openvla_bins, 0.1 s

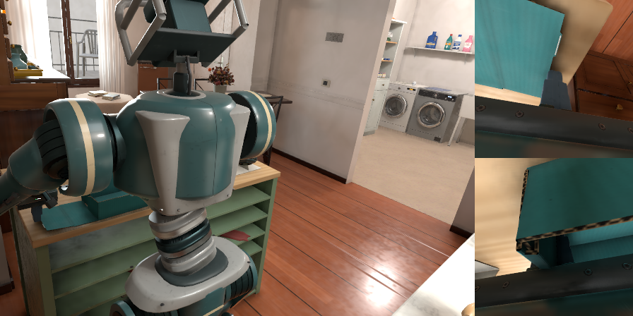R -354 127 1364, -40 66 64, -74 18 -65, 9. L -658 195 1095, -30 79 54, -73 17 -66, 0. Base. Camera 663, 10 -93 -36

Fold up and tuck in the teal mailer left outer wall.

128 128 128 128 128 128 17 128 122 126 128 128 128 60 128 128 128
